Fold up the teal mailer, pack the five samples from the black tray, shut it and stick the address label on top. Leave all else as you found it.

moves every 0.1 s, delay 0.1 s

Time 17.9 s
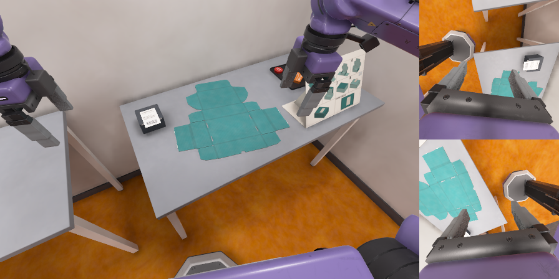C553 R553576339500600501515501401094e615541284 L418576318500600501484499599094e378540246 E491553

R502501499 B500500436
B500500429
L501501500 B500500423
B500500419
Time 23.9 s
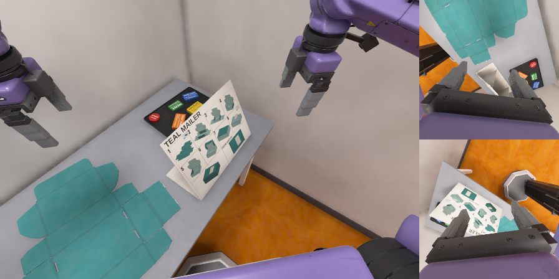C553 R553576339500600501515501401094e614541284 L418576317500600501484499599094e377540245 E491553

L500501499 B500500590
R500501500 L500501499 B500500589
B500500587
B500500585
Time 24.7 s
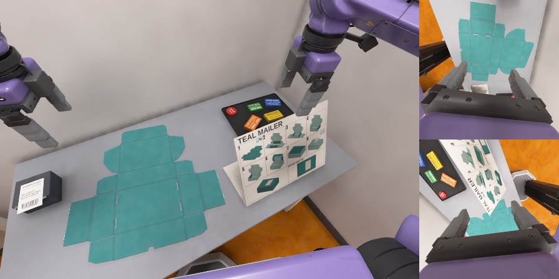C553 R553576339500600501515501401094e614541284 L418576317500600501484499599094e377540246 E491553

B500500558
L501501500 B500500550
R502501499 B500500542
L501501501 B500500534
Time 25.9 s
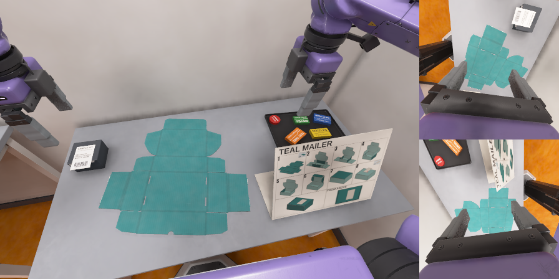C553 R553576339500600501515501401094e614541284 L418576317500600501484499599094e377540246 E491553

R492519502500511500460 L499520507500491500460
R484538504500522500460 L500538514500482500460
R477555505500532500460 L500555520500475500460
R474561507500535500460 L499560524500472500460
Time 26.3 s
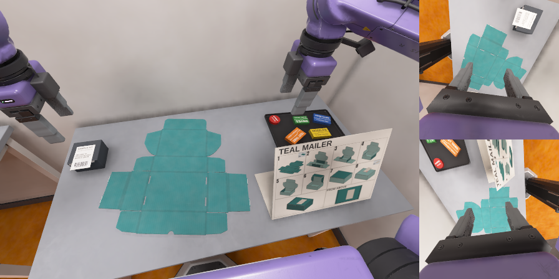C553 R551580339500600501506501400056e614542285 L418580319500600501476499597055e377541247 E491553

R473561507500536500460e488506518 L498562524500471500460e501513518
R473561506500537501484e486506520 L498561523500471499482e502514520
R474561505500537501500e484507522 L499561522501471499500e503515521
R474561505500537501500e481505522 L500561522501471500500e505513522
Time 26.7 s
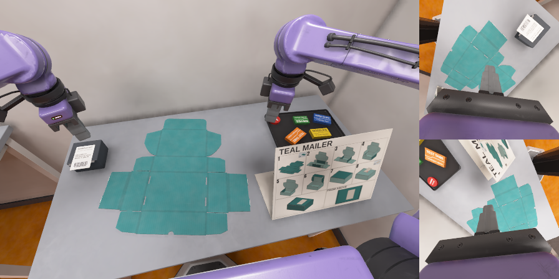C553 R543599341501600501467501405000e610543290 L418599326499600500448500585000e378544253 E491553

R474561505500536501500e478505523 L500561523501471500500e507512524
R474561506501536501500e475506524 L499561523501471500500e509513526
R474561506501536501500e472507525 L499561524501471500500e510514527
R474561506501537501500e469509526 L499561523501471500500e512516528
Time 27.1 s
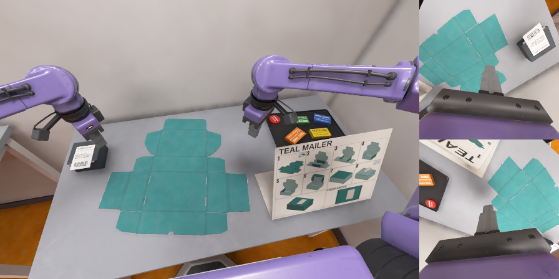C553 R535618343501600500433500426000e603544298 L418618334499600500423500564000e380548260 E491553

R473561505500537501500e466512526 L499562523501471500500
R473561506500537501500e464514525 L499562523501471499500
R474561506500537501500e461517525 L499562523501471499500
R475561506501536501500e462520523 L499561523501472499500
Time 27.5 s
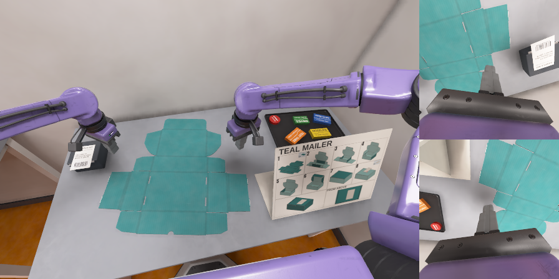C553 R526637345501600500409500459000e592548307 L417637341499600500407500537000e384554270 E491553

R481563508501532500500e464525521 L496563523501475500500
R489566510501526500500e470532518 L492566523501479500500
R503572514501517501500e479541515 L485572523501486500500
R513572517501510501500e487544511 L481572523
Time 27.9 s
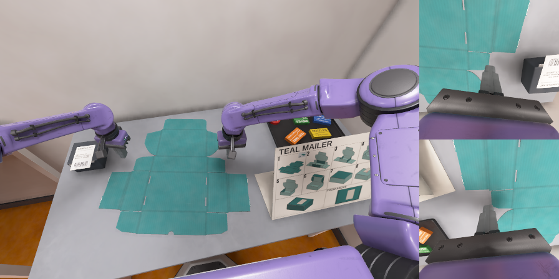C553 R520657347501600500400501494000e580555314 L416657348500600500400500509000e390563280 E491553

R515555514 L484555516501497500500
L490531509
R504511503
hold
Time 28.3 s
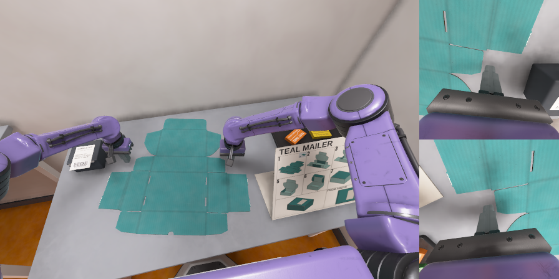C553 R523676351500600500400500503000e577567316 L411676354500600499400500503000e396576284 E491553

hold
hold
R498510500 L502510500
R497517499 L503517500
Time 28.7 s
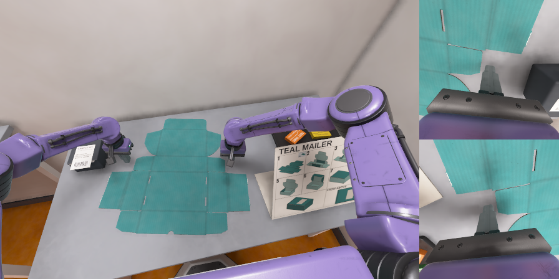C553 R524676352500600500400500502000e577567317 L411676354500600500400500502000e396576285 E491553

R497521498 L504521498
R498519499 L502519499
R499516499 L502516499
R499513500 L501513500
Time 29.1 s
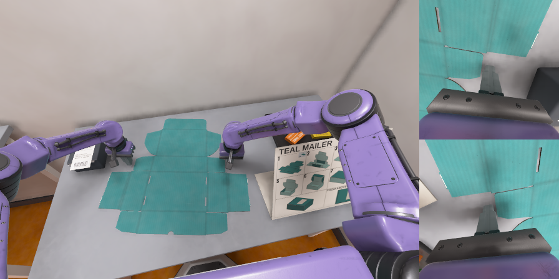C553 R523681351500600500400500502000e575570317 L412681354500600500400500502000e398579286 E491553

R499509500 L500509500
L500505500
L500503500
hold
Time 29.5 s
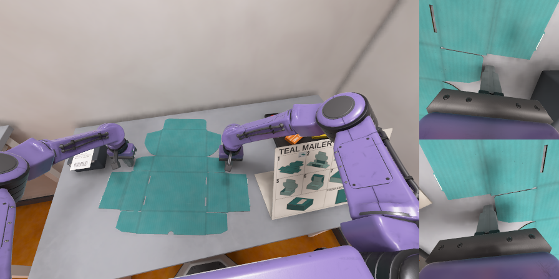C553 R522684352500600500400500502000e573572317 L412684354500600500400500502000e399581287 E491553

hold
R500502500 L501502500
R498501500 L502501500
R494501500 L506501500
R490501500e496503501 L510501500
R491501500 L509501500
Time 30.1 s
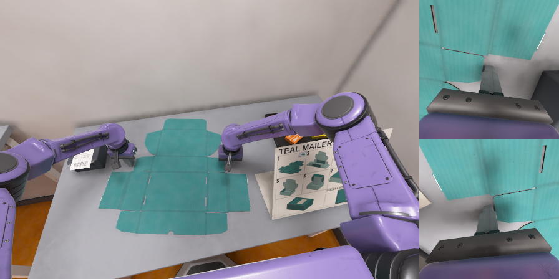C553 R522684351500600500400500502000e573572317 L413684354500600500400500502000e399581287 E491553

R493501499 L504501499
R486501493 L494501493
R476501487 L484501487
R467501480 L475501481
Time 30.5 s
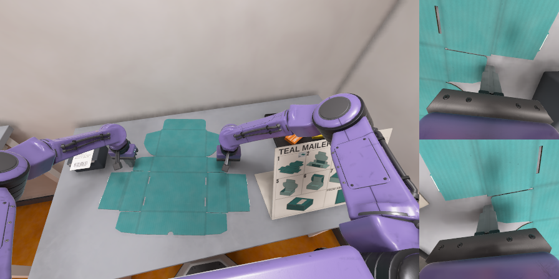C553 R519684351501600500400501502000e571573317 L412684353499600500400499502000e399580287 E491553

R465501478 L473502480e477496483
R472501483 L480502484
R482500490 L490500491
R490493496 L500493496
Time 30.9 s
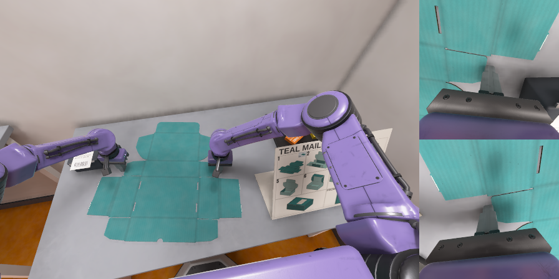C553 R512684345502600501400502503000e566572318 L405684348499600501400499502000e393578283 E491553

R493485499e506491499 L505485499
R492477500 L509477500
R491475500 L510476500
R499486499 L501487500
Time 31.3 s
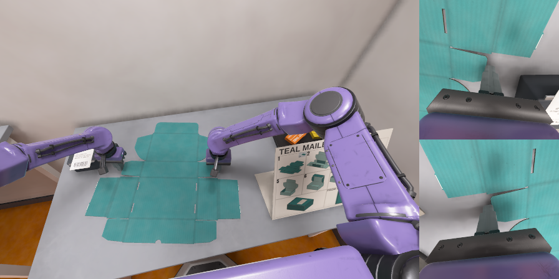C553 R510679345501600500400501502000e565569318 L404679347499600501400499502000e391575281 E491553

R507501499 L492503500
R512518500 L488520500
R510526501 L490527500
R501523500 L500523500
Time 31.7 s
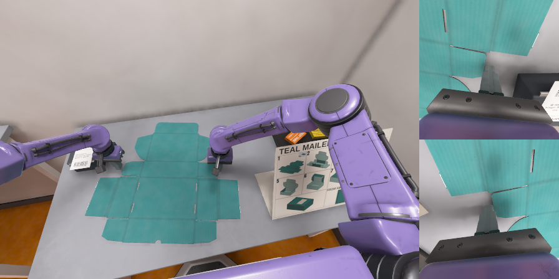C553 R511679345500600500400500502000e567567318 L403679347500600500400500502000e390574280 E491553

R492514500 L508514500
R490506500 L509505500
R493500500500500502500e501502500 L506501499500500499500
R494493500500500509500e518500499 L506493499500500492500e491502492
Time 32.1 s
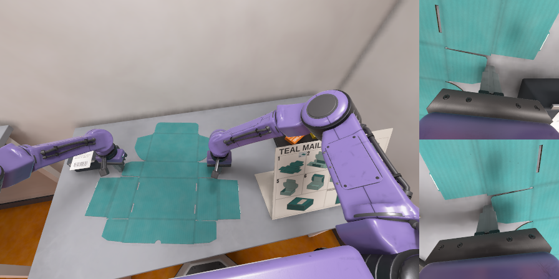C553 R510684345501600500400501502000e565571318 L404684347500600500400500502000e392578282 E491553

R491484500500500517500e535497496 L510485500499500483500
R485477500500500522500e541496494 L516477500499500478500
R477471500501500522500e535497494 L523472500500500477500
R467472500501500517500e515496497 L534472499500500483500
